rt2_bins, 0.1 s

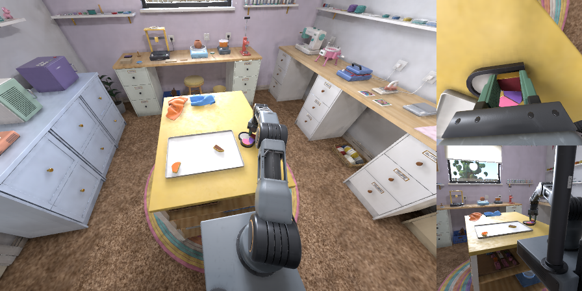R 638 -198 37, 0 0 -100, -68 -73 0, 39. Base. Camera -2 153 701, 66 -11 -74, -17 -98 0

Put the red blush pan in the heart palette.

0 128 127 128 128 128 128 159 128 128 128
